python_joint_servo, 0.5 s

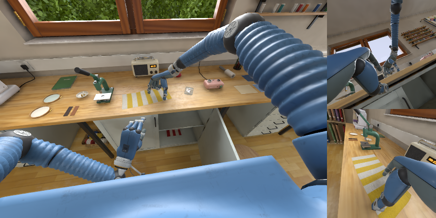R joints 105 5 19 56 31 -43 -67, 808 -53 845, -26 22 -94, 64 77 0, 86, tips 26 -2 198, 26 151 200, 10 70 120, -19 65 107. L joints 61 33 46 115 -73 99 -58, 526 61 820, 87 -36 -34, -31 12 -94, 41, tips 27 -28 198, 26 -121 200, 11 -70 120, -18 -65 107. Torso joints 249. Head -8 46. Camera 100 -10 1413, 68 -10 -73, -14 -99 0
right.servo_j([1.835, 0.088, 0.324, 0.973, 0.545, -0.752, -1.175])
right.gripper.move(0.086)
right.move_thumb(0.026, -0.002, 0.198)
right.move_index(0.026, 0.151, 0.200)
right.move_middle(0.010, 0.070, 0.120)
right.move_ring(-0.019, 0.065, 0.107)
left.servo_j([1.059, 0.584, 0.808, 2.012, -1.280, 1.725, -1.009])
left.gripper.move(0.041)
left.move_thumb(0.027, -0.028, 0.198)
left.move_index(0.026, -0.121, 0.200)
left.move_middle(0.011, -0.070, 0.120)
left.move_ring(-0.018, -0.065, 0.107)
torso.move(0.249)
head.move(-0.139, 0.804)

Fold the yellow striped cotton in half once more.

right.servo_j([1.802, 0.076, 0.323, 0.899, 0.515, -0.846, -1.195])
right.move_thumb(0.025, -0.002, 0.198)
right.move_index(0.027, 0.151, 0.200)
right.move_middle(0.010, 0.070, 0.119)
left.servo_j([1.059, 0.583, 0.808, 2.011, -1.280, 1.725, -1.008])
left.move_thumb(0.027, -0.029, 0.198)
